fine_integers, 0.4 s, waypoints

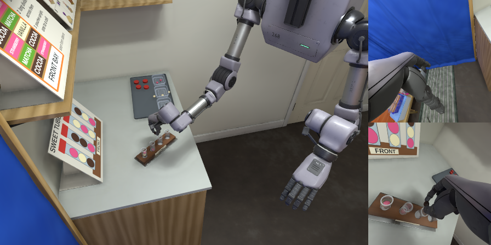R 509 -347 115, 0 0 -100, -13 -99 0, 2, tips 15 35 124, 22 61 125, 5 44 67, -12 41 59, -27 39 54. L 457 313 314, 0 0 -100, -100 0 0, 96, tips 15 12 123, 26 -105 124, 5 -106 125, -16 -106 122, -40 -102 103. Base. Camera 1023 394 1040, -50 -52 -70, -72 69 0
50888,-34698,11478,-31346,2088,12,218,1457,3491,12418,2164,6053,12545,500,4363,6708,-1157,4138,5909,-2734,3852,5422,45716,31275,31393,-22203,22195,7,9600,1501,1197,12309,2592,-10542,12444,500,-10618,12530,-1612,-10633,12169,-3972,-10201,10319,0,0,0

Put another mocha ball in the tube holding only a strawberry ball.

54493,-33412,9163,-31329,2070,-46,0,1595,4086,12247,2171,5432,12365,500,4364,6699,-1142,4142,5900,-2710,3859,5414,45694,31269,31382,-22214,22214,-1,9600,1500,1194,12310,2592,-10540,12445,500,-10616,12531,-1611,-10632,12169,-3972,-10201,10319,1,-11,3
